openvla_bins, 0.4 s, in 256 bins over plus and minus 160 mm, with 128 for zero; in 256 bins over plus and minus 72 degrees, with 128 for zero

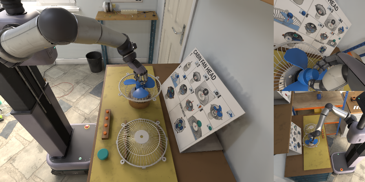R 16 -50 728, -1 72 70, 78 44 -44, 21, tips 11 20 105, 21 54 105, 5 54 105, -8 34 52. Base. Camera 630, 1 -72 -69

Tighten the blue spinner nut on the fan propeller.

128 129 128 128 187 185 19 129 128 128 128 128 128 128 128 128 128 128 127 128 128 128
